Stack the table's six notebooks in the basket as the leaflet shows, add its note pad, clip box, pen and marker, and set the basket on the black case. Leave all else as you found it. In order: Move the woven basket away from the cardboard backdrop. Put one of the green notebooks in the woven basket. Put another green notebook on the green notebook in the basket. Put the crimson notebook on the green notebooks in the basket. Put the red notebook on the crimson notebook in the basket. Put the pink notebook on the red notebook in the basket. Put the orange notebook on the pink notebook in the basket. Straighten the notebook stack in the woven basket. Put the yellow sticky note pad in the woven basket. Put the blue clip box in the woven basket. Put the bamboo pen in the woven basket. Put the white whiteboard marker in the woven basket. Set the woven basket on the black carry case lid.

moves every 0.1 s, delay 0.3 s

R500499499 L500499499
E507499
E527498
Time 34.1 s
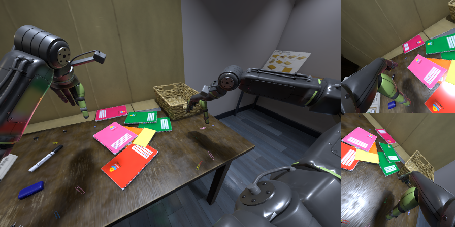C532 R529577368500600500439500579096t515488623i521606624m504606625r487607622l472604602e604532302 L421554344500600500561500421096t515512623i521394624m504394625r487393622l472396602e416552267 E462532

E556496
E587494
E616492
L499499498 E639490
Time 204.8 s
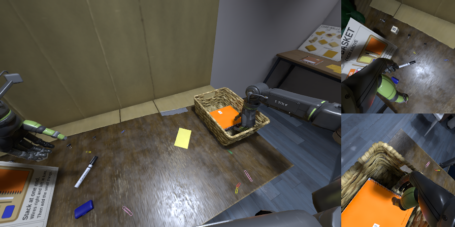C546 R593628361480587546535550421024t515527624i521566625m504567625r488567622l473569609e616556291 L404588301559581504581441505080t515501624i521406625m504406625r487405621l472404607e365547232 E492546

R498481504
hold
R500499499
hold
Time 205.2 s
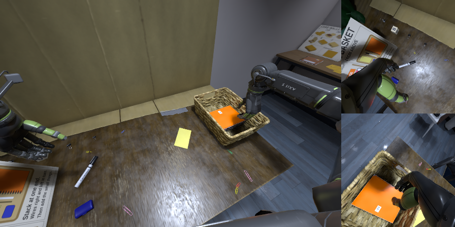C546 R592610365480587546535550421024t515527624i521566625m504567625r488567622l473569609e614552293 L404588302559581504581441505080t515501624i521406625m504406625r487405621l472404607e366547232 E492546

R498493498t500487500i500512500m500512500r500511500l500512500 L506500505501502500500t500487500i500513500m500512500r500513500l500512503
R494483496t500475500i500524500m500522500r500520501l499521500 L518503517502506501500
R481479491500498500500t500466500i500533500m500530501r500531500l499526496 L531506529504510501500t500488500i500512500m500512500r500512500l500510502
R464485484499495500500t500473498i500528498m500524501r500525501l500520494 L543509538505514501500t500496500i500502500m500501500l500504500e511487547
R451492479499494500500t500483498m500518500r500519499l500514494e496494504 L549510543506516501500t501486499i500507500m500503499
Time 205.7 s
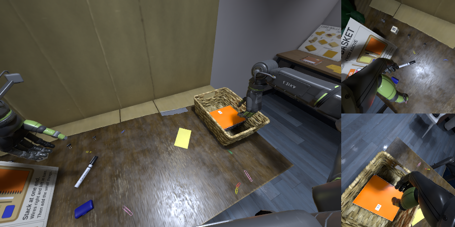C546 R591608365480587546535550421037t515521624i521573626m504573625r488573622l473575610e614551293 L406588303559581503581441503067t515494624i521413625m504412626r487412622l472411609e366546236 E492546

R445497475499494500500l500510495 L549510546507516501500t500498500i500502500l500501500
R443499474499493500500m500505499 L550511546508516501500t501489498i500508499m500506499
R443500475499493500500 L550510546508517500500t500505500i500498500m500501500
R442500476499493500500 L551510546508517499500m500500501
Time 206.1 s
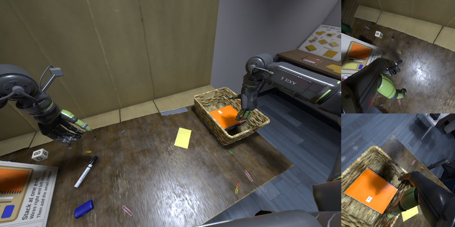C546 R571602356477587543541549423096t515488623i521605624m504605626r488605622l472601604e613548294 L427593323557582496580443478045t515481624i521422625m504419625r487420621l472418609e372541258 E492546

R442500475499493500500r500501500 L551510546508516499500e536502546
R441500474499493500500 L552510546508516499500e540503543
R441500474499493500500 L552510546507517498500
R447501476499494500500 L551510545507516497500
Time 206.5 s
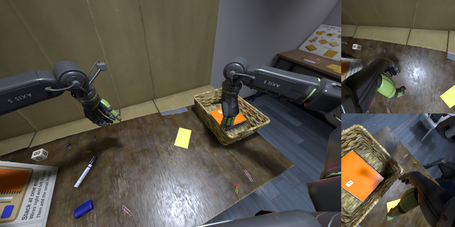C546 R550602347474588540548548427096t515487623i521606624m504606625r488606622l472604602e605548302 L446597340556582491572446456048t515484624i521421625m504421625r487420621l472418609e386542279 E492546

R456501479500494500500e471497518 L552508547507516497500
R471502485 L549508545507515497500
R487501493 L544507540506513497500
L531505527505509498500
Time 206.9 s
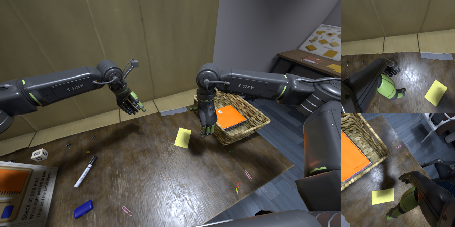C546 R526603336471588537555547431096t515488623i521606624m504606625r488607622l472604602e591548311 L468602360555582485557449435049t515485624i521421625m504421626r487420621l472418609e406546295 E492546

L514502512503504499500
R500498498500499500500
L497498499
hold
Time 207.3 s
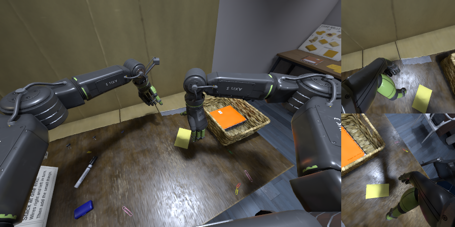C546 R520604333470588536557547432096t515488623i521606624m504606625r488607622l472604602e588548312 L484605374554581480543453423049t515485624i521421625m504421626r487420621l472418609e421551302 E492546

hold
hold
B501499499
B507493494
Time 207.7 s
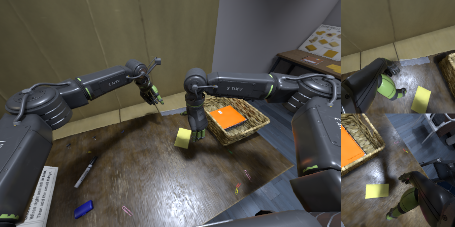C546 R521604333470588536557547433096t515488623i521606624m504606625r488607622l472604602e589548313 L484605375555581481543453423049t515485624i521421625m504421626r487420621l472418609e422551302 E492546

B516484486
R502501502 B525474477
B533466470
B538460465
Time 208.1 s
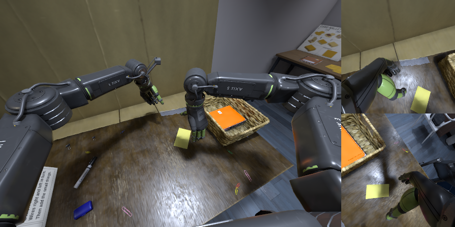C546 R521604334470588536557547433096t515488623i521606624m504606625r488607622l472604602e591548315 L484605375555581481543453423049t515485624i521421625m504421626r487420621l472418609e424551306 E492546

B542455462
B544453461
B543454461
B540458463
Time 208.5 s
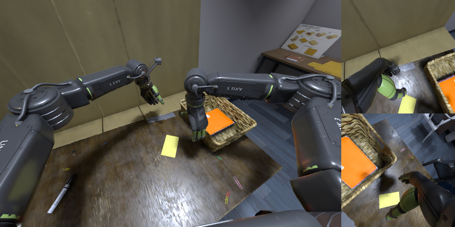C546 R521604334470588536557547433096t515488623i521606624m504606625r488607622l472604602e589548312 L484606375555581481543453423049t515485624i521421625m504421626r487420621l472418609e422551302 E492546

B536462467
B530469473
B521477480
B512487488
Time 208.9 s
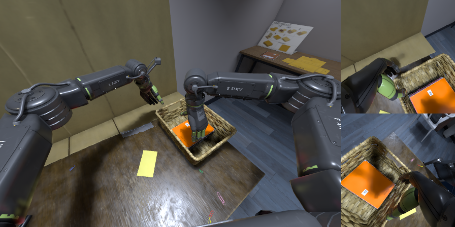C546 R521604333470588536557547433096t515488623i521606624m504606625r488607622l472604602e591548313 L484605374555581481543453423049t515485624i521421625m504421626r487420621l472418609e423551304 E492546

hold
hold
hold
hold
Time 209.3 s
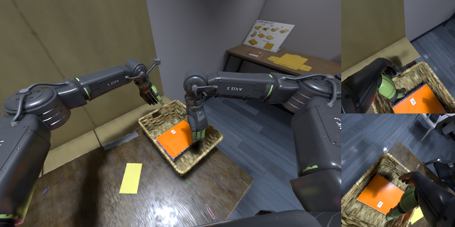C546 R520604332469588536557547433096t515488623i521606624m504606625r488607622l472604602e587547311 L483605374555582481543453423049t515485624i521421625m504421626r487420621l472418609e419550300 E492546

hold
hold
hold
hold
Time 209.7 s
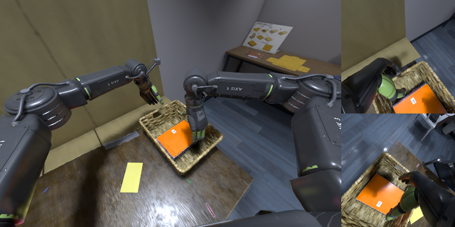C546 R521604334470588536557547433096t515488623i521606624m504606625r488607622l472604602e589548313 L484605375555581481543453423049t515485624i521421625m504421626r487420621l472418609e422551302 E492546

hold
hold
hold
hold
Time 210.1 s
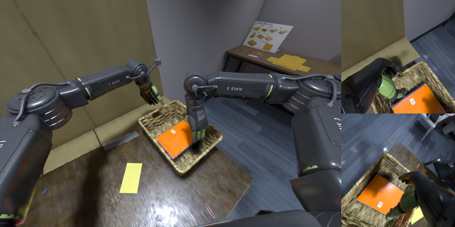C546 R521604333470588536557547433096t515488623i521606624m504606625r488607622l472604602e589548313 L484605375555581481543453423049t515485624i521421625m504421626r487420621l472418609e422551302 E492546

hold
hold
R498512498 L498508498
R497526497500501500500 L497518498500501500500
R497534497 L495525499
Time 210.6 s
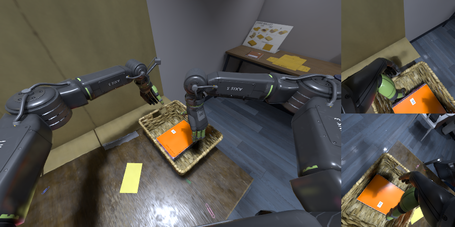C546 R521605334470588536557547433096t515487623i521606624m504606625r488607622l472604602e589548312 L484605375555581481543453423049t515485624i521421625m504421626r487420621l472418609e422551302 E492546

R497535498500501500500 L495527500500501500500
R496536497500501500500 L496528500
R496537496 L498527499501501500500
R498537497 L500524496
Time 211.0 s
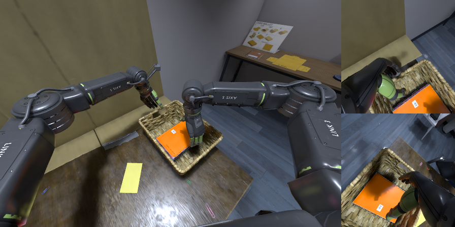C546 R519620333470588536556547432096t515487623i521606624m504607625r488607622l472604602e587554313 L482617375555581480542453423049t515485624i521421625m504421626r487420621l472418609e421556302 E492546

R501535498 L503519493
R501529499 L506511491500500500500
R499522500 L508503490
R495511505 L505499493
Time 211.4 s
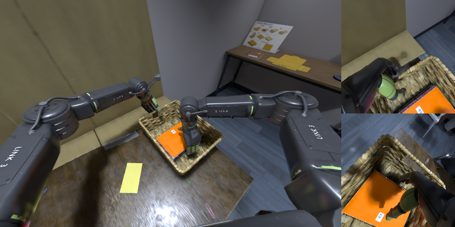C546 R519634332470588536556547432096t515487623i521606624m504607625r488607622l472604602e586563313 L482626374554581480541453422049t515485624i521421625m504421626r487420621l472418609e422562302 E492546

R491502511
R489499514 L500499498
R487498514
R486498516
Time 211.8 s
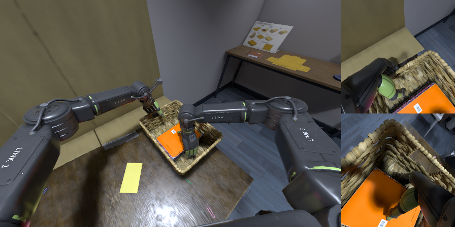C546 R517640335470588536556547432096t515487623i521606624m504607625r488607622l472604602e583566314 L484627371554582480541453422050t515485624i521421625m504419626r487420621l472418609e421562301 E492546

R486499516i500498501m500497500 Lm501503499
R487499514r500499500
R488498514i500497501m500497501
R488498514i500497501m500497501
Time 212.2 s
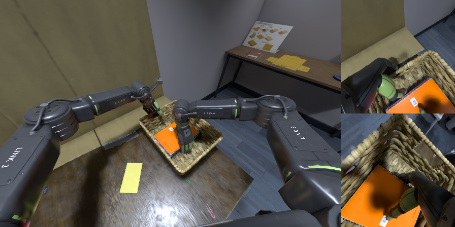C546 R512640341471589536556546432096t515487623i521608623m504608625r488608622l472604602e576567316 L484627371554582480541453422050t515485624i521421625m504419626r487420621l472418609e421562301 E492546

R488498515i500497501
R489498513m500497501 Lm500503499
R491498511i500497501
R494498506 Lm499504500
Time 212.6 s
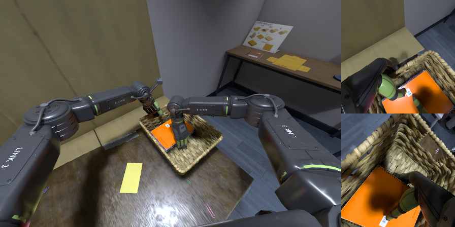C546 R507640348471589536556546432096t515487623i521607624m504607625r488607622l472604602e570567318 L485627371554582480541453422050t515485624i521421625m505419625r487420621l472418609e421562301 E492546

R497498503i500496501m501495500
Ri500494501 Li500501500
Ri500493502 Lm500506499
Ri500490503m500493501 Li499502500m500507499
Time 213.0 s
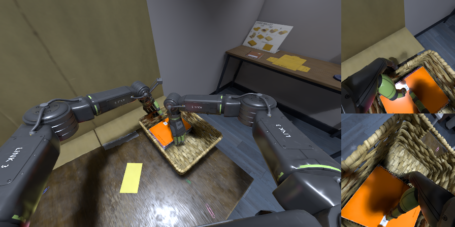C546 R505640351471589536556546431096t515487623i521608623m504609625r488608621l472604602e566567319 L484627371554582480541453422051t515485624i521420625m504418625r487420621l472418609e421562301 E492546

Ri500490503r500498501
Ri500488503
R500496499i500486504m500493502r500498500 L500500498m501508499
R504491494i500485504m500493502e508492500 L498500502
R506481491 L495497506
R505467493r500501500 L494488507i501500500
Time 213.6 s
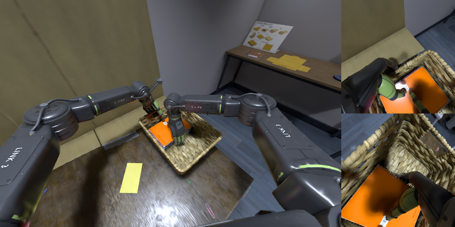C546 R505640350471589536556546431096t515487623i521606624m504607625r488607622l472604602e567567319 L484627372554582480542454422051t515485624i520421625m503419625r487420621l472418609e421562301 E492546

R503455496m500503499 L494479506i501499500m500502500
R501447499i500508499m500505499 L496472502m500496500
R500446499i500513497 L498468500m500495501
R500450500i500512497 L499469498
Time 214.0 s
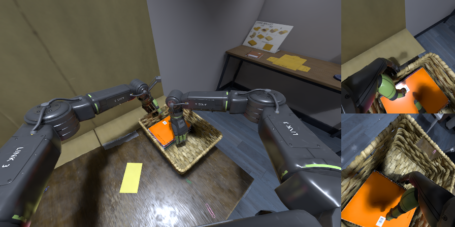C546 R507627348470588537556547432094t515487623i521592627m504602626r488607622l472604602e571559319 L482622375554581480541453422046t515485624i521422625m504426624r487420621l472418609e422560302 E492546

R500460500 L500474497
R500478500 L500485498m500499500
R500493500
hold
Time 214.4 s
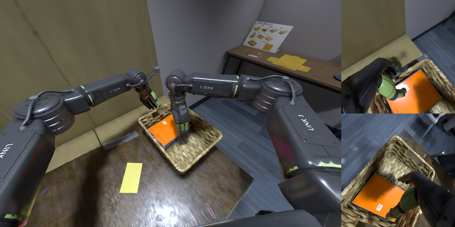C546 R507608348470588536556547432096t515487623i521603625m504606626r488607622l472604602e572549319 L482611375554582480541453422049t515485624i521421625m504422625r487420621l472418609e420554302 E492546

hold
hold
R500499498
L500498498
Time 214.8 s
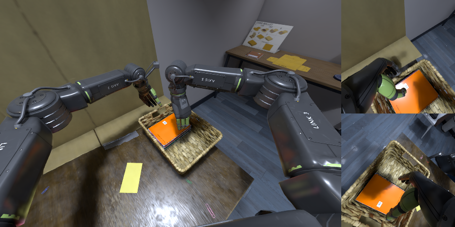C546 R507605349470588536556547432096t515487623i521606624m504606626r488607622l472604602e572548319 L482609375554581480541453422049t515485624i521421625m504421625r487420621l472418609e420553302 E492546

hold
hold
R508499499500492500500t500505502i500498501m500498500r500498500l500498501 L495491486500501502500t500503500i500498500m500498500r500498500l500498500
R516497499500482500500t500517501i500488501m500489499r500488500l500491505 L490484472499502503500t500514500i500486500m500486500r500486500l500490499
R523495499501472501500t500511501m500489500l500492504 L484480458499503505500t500515500i500485500m500485500r500486500l500489498
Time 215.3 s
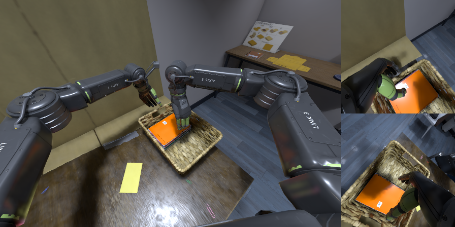C546 R507605349470588536556547432096t515487623i521606624m504606626r488607622l472604602e572549319 L482609374554581480541453422049t515485624i521421625m504421625r487420621l472418609e420553302 E492546

R527495500501466501500t501511500i500488500m500489500r500489500l500493503 L480482448499504507500t500511500
R531494502500463500500i500489500m500488500r500488500l500492503 L479485441498505508500l500496498
R531494504500462500500i500488500m500488500r500488500l500489502 L482488437498506509500e469481479
R525495503500461501500t499503498i500489500m500488500r500488500l500483502 L496493436498506509500e482482485
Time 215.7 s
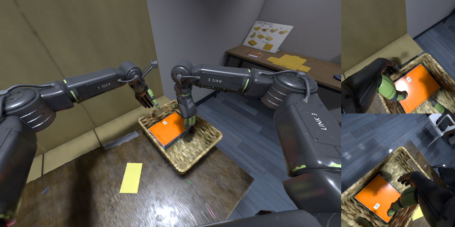C546 R516603348458588524577548457078t515501626i521593625m504594625r488595622l473595607e582548316 L476602358548585477542456421078t515499624i521406625m504407625r487406622l473408608e407546296 E492546

R517497502500461501500t499510500i500489500m500488500r500488500l500487500 L512497436498506509500e497484495
R505501500500461500500t500512500i500488500m500488500r500488500l500489500 L528501441498507509500
R492503499500461500500t500511500i500495500m500495500r500495500l500495500 L539502447499507509500
R479506497500461500500t500510500i500495500m500495500r500495500l500496500 L545505451499506509500
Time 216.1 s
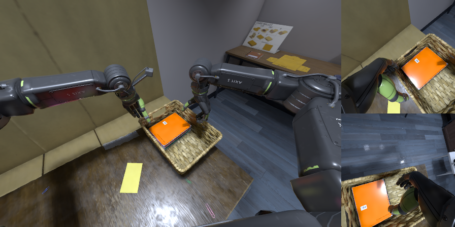C546 R526602349451587497587549506056t515507624i521578626m504579625r488579622l473578609e592548311 L473600332534590473541459418080t515501624i521406625m504406625r487406621l473408608e398539289 E492546

R469507496500461501500t500501500m500498500e481500510 L546504453499505508500
R465508494500461501500t501510498i500491498m500494499 L542503457499505507500
R464508493500462500500t500505500i500499500m500498500 L535502465500504506500
R467507493500466500500t501511498i500496499m500498499 L520501479500503503500
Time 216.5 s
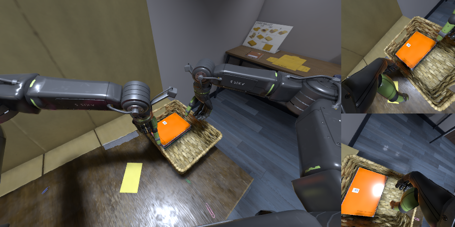C546 R519605348461587470569550552036t515519625i521570626m504571625r488571622l473572609e588548313 L491602310520593469539464415080t515501624i521406625m504406625r487406621l473408608e415535298 E492546

R472506495500472500500t500500501i500504501m500501500 L507500492
R483503497500484500500
hold
Ri500501500
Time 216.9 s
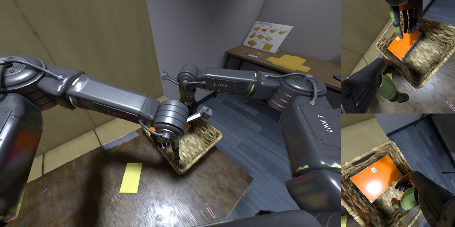C546 R506608345480586454535550579024t516528623i521566625m504568625r488570622l473572609e578550317 L500603301513594469537466413080t515501624i521406625m504406625r487406621l473408608e428533302 E492546

R501498498500500501500
hold
R500499499
hold
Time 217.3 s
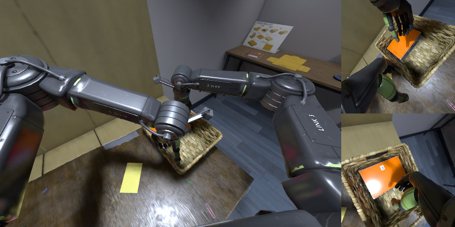C546 R505608345482586453531550581030t515524625i521569625m504569625r488570622l473572609e577550317 L501603301514594469537466414080t515501624i521406625m504406625r487406621l473408608e429533302 E492546

hold
L499499499
L499500500
hold
R499499499 L499499499
hold
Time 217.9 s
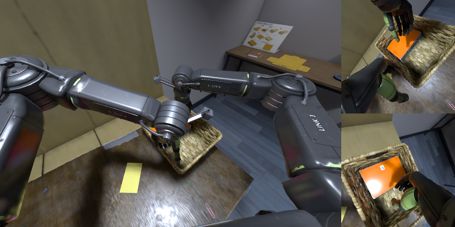C546 R505608344482586453531551580030t515524625i521569625m504569625r488570622l473572609e577550317 L500603301514594468537466414080t515501624i521406625m504406625r487406621l473408608e428533302 E492546

hold
B497503504
B490511516
B479521531
R495497495501500499500 B469531546
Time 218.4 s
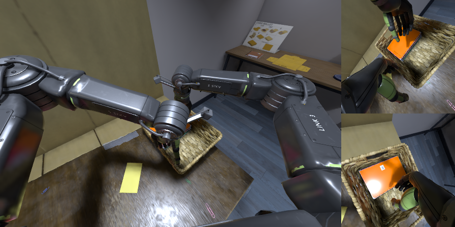C546 R505609344482586453531551580030t515524625i521569625m504569625r488570622l473572609e577550317 L500603301513594468537466414080t515501624i521406625m504406625r487406621l473408608e428533301 E492546

B462537555
B460539558
B462537555
R505500502 B468531546
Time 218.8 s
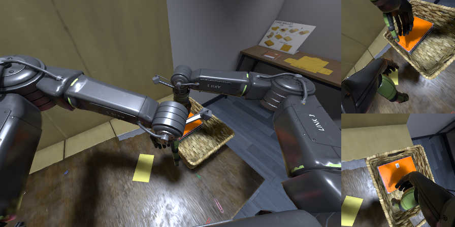C546 R504608343482586453531550581030t515524625i521569625m504569625r488570622l473572609e576550317 L499603300514594468537466413080t515501624i521406625m504406625r487406621l473408608e427533300 E492546

B477522534
B489511518
hold
hold
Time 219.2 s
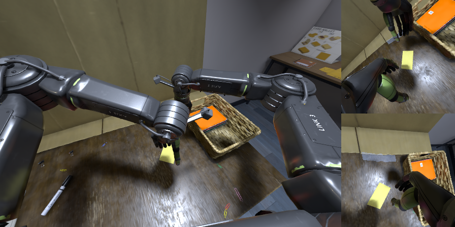C546 R506608345483587453531550581030t515524625i521569625m504569625r488570622l473572609e579550319 L501602302514594469537466413080t515501624i521406625m504406625r487406621l473408608e430533303 E492546

hold
hold
hold
hold
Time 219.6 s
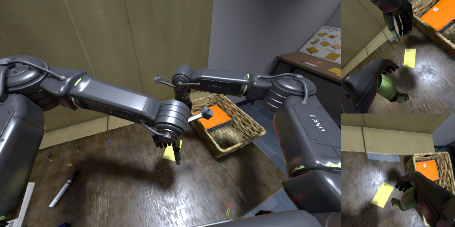C546 R505609345482586453531551580030t515524625i521569625m504569625r488570622l473572609e576550317 L500603301513594468537465414080t515501624i521406625m504406625r487406621l473408608e428533301 E492546

hold
hold
hold
R499513499 L499515499
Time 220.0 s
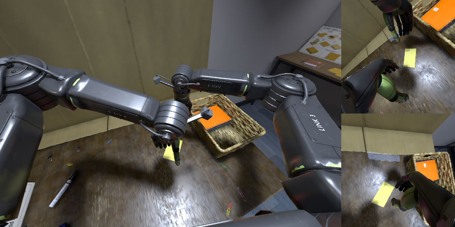C546 R505608345482587453531550581030t515524625i521569625m504569625r488570622l473572609e577550318 L500603301514594469537466413080t515501624i521406625m504406625r487406621l473408608e428533302 E492546

R498528498 L498533498
R498541500 L498550497
R498546502 L498557497
R498544501 L499552498
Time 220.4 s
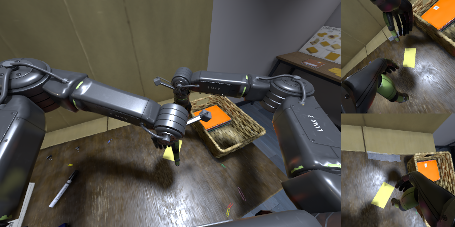C546 R505617345482586453531550581030t515524625i521569625m504569625r488570622l473572609e577553318 L500612301513594468537466413080t515501624i521406625m504406625r487406621l473408608e429537303 E492546

R498536500501499500500 L501540498
R499520500 L500521498
L499507499
hold
